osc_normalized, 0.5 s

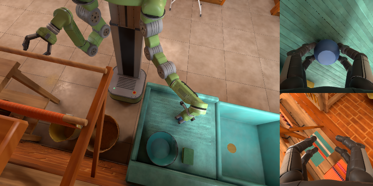R 427 -382 346, 81 -47 -34, 4 64 -77, 50, tips 18 -33 147, 18 33 147, -18 33 147, -18 -33 147. L 505 551 27, 0 0 -100, -64 77 0, 52, tips 19 35 146, 18 -33 146, -18 -31 146, -18 33 146. Camera 790 251 938, -40 -4 -91, -21 98 6

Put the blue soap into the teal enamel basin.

[0.000, 0.000, 0.000, 0.000, 0.000, 0.000, 0.21, 0.000, 0.000, 0.000, 0.000, 0.000, 0.000, 0.000, 0.000, 0.000, 0.000, 0.000, 0.000, 0.094, -0.049, 0.355, 0.001, -0.013, -0.027, 0.42, 0.000, 0.000, 0.000, 0.000, 0.000, 0.000, 0.000, 0.000, 0.000, 0.000, 0.000, 0.000]
